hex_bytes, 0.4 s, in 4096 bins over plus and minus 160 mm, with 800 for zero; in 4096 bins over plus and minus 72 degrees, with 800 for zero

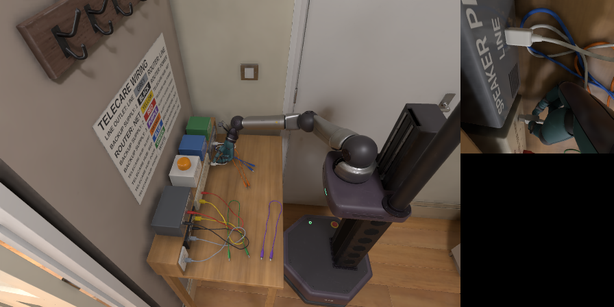R -144 1009 880, -66 18 -73, 16 98 9, 2, tips 15 35 124, 16 59 125, 6 45 64, -10 43 56, -22 42 51. Base. Camera 1845, -5 73 68, 100 6 0

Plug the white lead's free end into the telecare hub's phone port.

8337F5826800800800FFF800800800800800800800800800800800800800800800800800800
